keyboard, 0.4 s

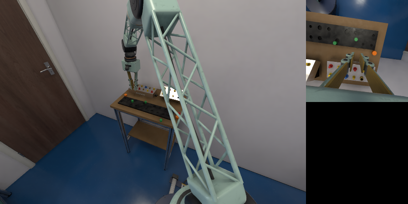R -169 519 848, 0 100 0, -91 0 41, 22. Base. Head -21 39. Camera 1523, 0 63 78, 100 0 0

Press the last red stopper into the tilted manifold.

> d8 s5 e1 j1
